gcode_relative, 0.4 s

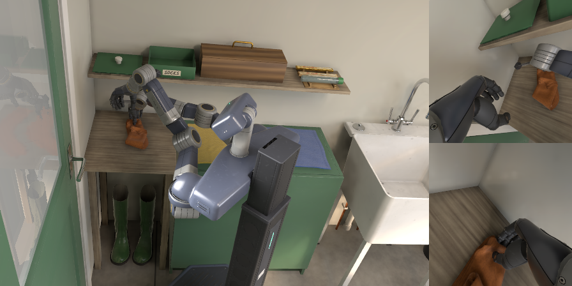R 758 -189 851, -1 1 -100, 87 -49 -2, 17, tips 15 29 124, 21 60 126, 4 62 125, -13 63 121, -28 63 109. L 588 16 1100, 0 0 -100, -100 0 0, 38, tips 15 -20 124, 21 -73 125, 4 -73 125, -13 -74 122, -28 -75 109. Base. Camera -534 1057 2098, 43 -67 -60, -79 -61 12

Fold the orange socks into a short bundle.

T1 G91 G1 X-3.9 Y3.1 Z0.0 A0.0 B0.0 C0.0 S3.1
T1 M100 (thumb) 0.2 3.1 -0.1
T1 M100 (index) 0.1 -7.9 -0.9
T1 M100 (middle) 0.0 -5.8 0.2
T1 M100 (ring) 0.0 -5.0 0.0
T1 M100 (little) -0.1 -6.2 0.0
